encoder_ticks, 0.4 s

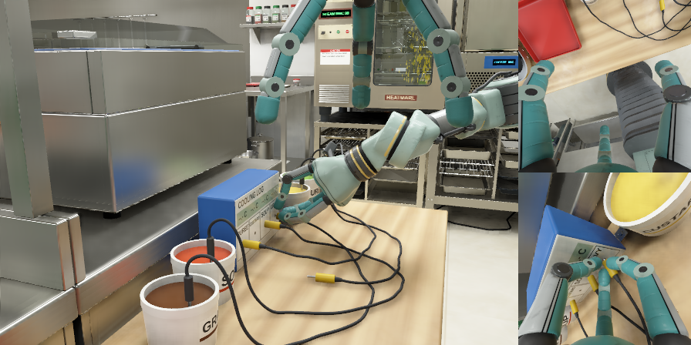R joints 71 59 -85 104 43 -62 -91, 650 -363 52, 81 -8 -59, -58 6 -81, 9, tips 0 -13 146, 11 5 146, -10 5 146. L joints 119 14 -97 75 -104 119 -69, 518 44 288, 0 0 -100, 0 -100 0, 142, tips 0 82 147, 71 -41 147, -71 -41 147. Torso joints 306. Camera 514 453 328, 21 -95 -24, -98 -22 -1
2850,2724,1084,3226,2535,1345,1012,9,0,-13,146,11,5,146,-10,5,146,3397,2203,941,2906,868,3406,1264,142,0,82,147,71,-41,147,-71,-41,147,306

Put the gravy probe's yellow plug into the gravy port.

2846,2728,1085,3239,2530,1335,1024,13,0,-17,146,9,7,144,-10,9,145,3398,2204,942,2907,868,3406,1264,142,0,82,147,71,-41,147,-71,-41,147,306
